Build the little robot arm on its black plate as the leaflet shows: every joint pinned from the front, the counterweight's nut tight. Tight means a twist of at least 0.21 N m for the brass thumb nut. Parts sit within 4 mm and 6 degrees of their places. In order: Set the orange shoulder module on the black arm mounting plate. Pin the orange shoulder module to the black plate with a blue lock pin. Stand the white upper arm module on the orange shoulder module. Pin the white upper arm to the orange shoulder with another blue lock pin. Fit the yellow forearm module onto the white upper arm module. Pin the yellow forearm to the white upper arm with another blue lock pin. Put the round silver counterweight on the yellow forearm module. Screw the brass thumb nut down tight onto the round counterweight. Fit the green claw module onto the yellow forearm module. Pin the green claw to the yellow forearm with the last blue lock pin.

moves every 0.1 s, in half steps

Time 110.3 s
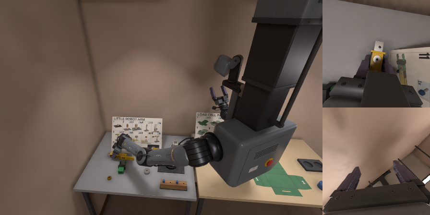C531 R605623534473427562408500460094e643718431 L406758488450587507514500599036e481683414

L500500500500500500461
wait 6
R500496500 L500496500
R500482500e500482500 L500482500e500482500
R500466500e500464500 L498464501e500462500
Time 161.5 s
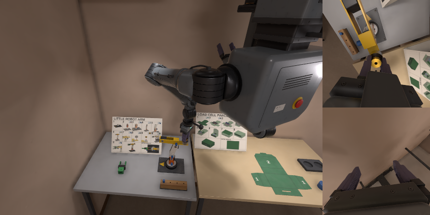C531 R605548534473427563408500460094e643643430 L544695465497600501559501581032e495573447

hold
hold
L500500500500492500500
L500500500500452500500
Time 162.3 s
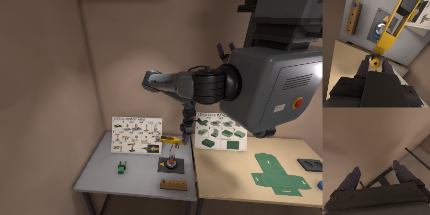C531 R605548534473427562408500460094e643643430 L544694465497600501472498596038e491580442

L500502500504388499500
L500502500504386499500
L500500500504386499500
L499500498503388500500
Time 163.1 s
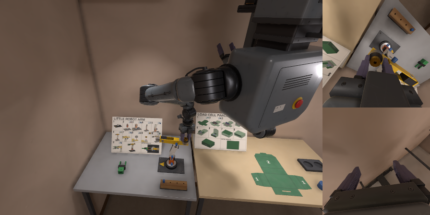C531 R605548534473427562408500460094e643643431 L543695465497600501406497465038e487595432

L500500500503388500500
L501500502506388501500e503520487
L500500500506386501500e502502499
L500500500504386499500e502502499
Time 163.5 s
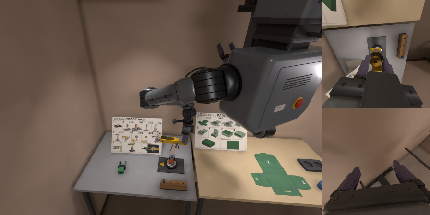C531 R605548534473427563408500460094e643643430 L543694465496600501477500403038e487598430

L501500502504388499500e501500502
L502502499503388497500e501496504
L500500500504386499500e500498503
L499500498503386500500e500502500
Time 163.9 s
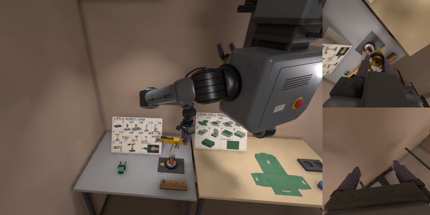C531 R605548534473427563408500460094e643643431 L543695465496600501560503420038e487598430

L502500499504386499500e502502499
L501500502504388499500e502502499
L500500500504388499500e500500500
L500500500504386499500
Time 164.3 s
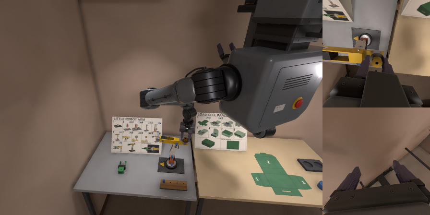C531 R605548534473427563408500460094e643643430 L544695465496600501600504495038e487599430

L500500500503394497482
L500500500502436499500
hold
L500500500500498500500
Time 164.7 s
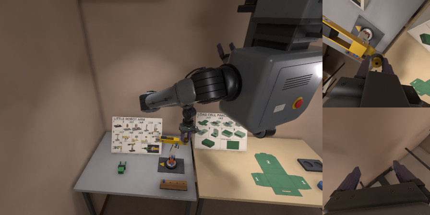C531 R605548534473427562408500460094e643643430 L544694465497600501594503534031e487602427

hold
hold
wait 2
L500502500498548501500e499484511
L500502500496596501500
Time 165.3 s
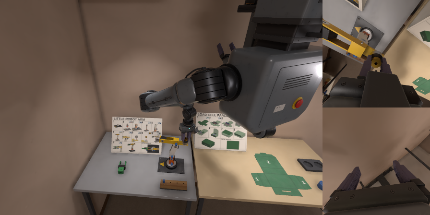C531 R605548534473427562408500460094e643643430 L544695465496600501598503519029e487601428

L498500501496612501500
L497500500496614501500e498472520
L497502500496614501500
L500502500497612500500
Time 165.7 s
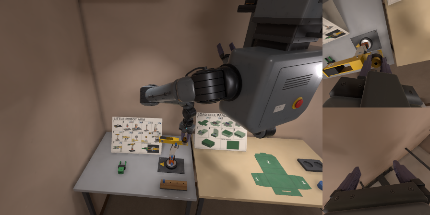C531 R605548534473427563408500460094e643643430 L544694465497600500578503437029e487595433

L500502500497612500500e502468522
L497502500497614503500
L498502501497614503500
L498502501497614500500
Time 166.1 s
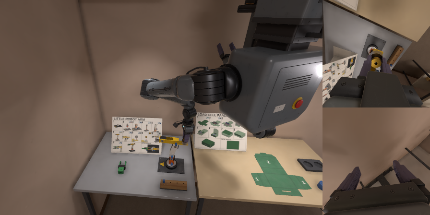C531 R605548534473427563408500460094e642643431 L544695465496600500502500400029e489588437

L498502501497614500500e509468521
L498502501498612501500
L498502501498612501500e515464524
L498502501497614500500
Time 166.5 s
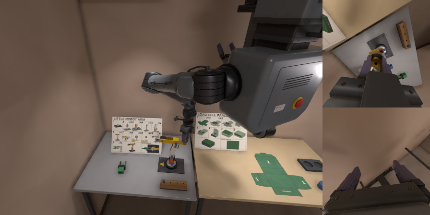C531 R605548534473427563408500460094e643643430 L544695465496600500425497434029e491581442

L498502501497614500500e514476517
L498502501497614500500e506488508
L500502500497614500500e500500500
L501502502497612500500e497506497
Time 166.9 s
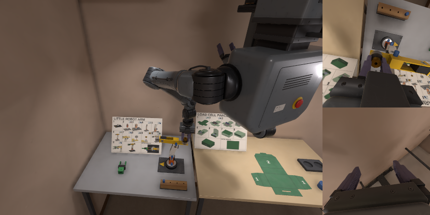C531 R605548534473427563408500460094e643643430 L543695465496600500401496516029e493577445

L501502502496612501500e499504498
L500502503496614501500e499504498
L500500503497614500500e500500500
L500500500497612500500e501496502
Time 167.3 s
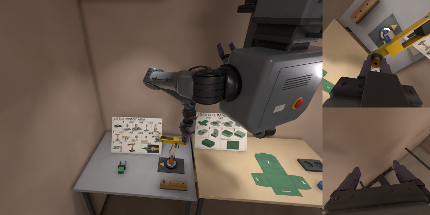C531 R605548534473427563408500460094e642643431 L543695465496600500449498586029e493577445

L501500502497614500500e500498500
L501500502497614500500e497504497
L500500500496614501500e501498502
L500500500497606500510
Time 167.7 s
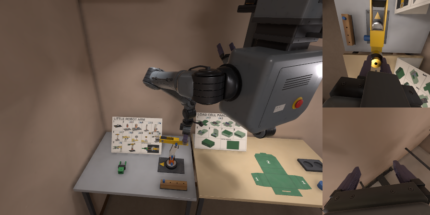C531 R605548534473427563408500460094e643643431 L543695465496600500533501594029e493577445

L500500503498564501500
L500502500500522500500
hold
hold
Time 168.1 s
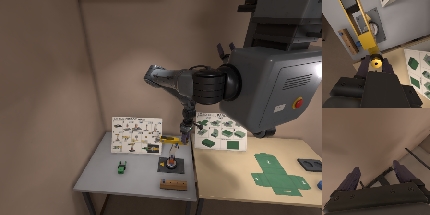C531 R605548534473427563408500460094e643643430 L544695465497600501559501581039e494575446

hold
L500500500500490500500
L500500500501450502500
L500500500503408500500
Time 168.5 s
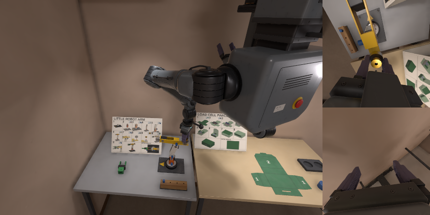C531 R605548534473427562408500460094e643643430 L544695465496600501545501589039e494576445

L500500500504390499500
L498500501504388499500
L500500500504388499500
L500500500504388499500
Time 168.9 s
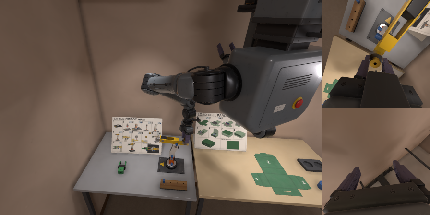C531 R605548534473427562408500460094e643643430 L543695465497600501461498592039e489584440

L500500500504388499500
L500500500503386500500
L500500500503386500500
L500502500504386499500e496526483
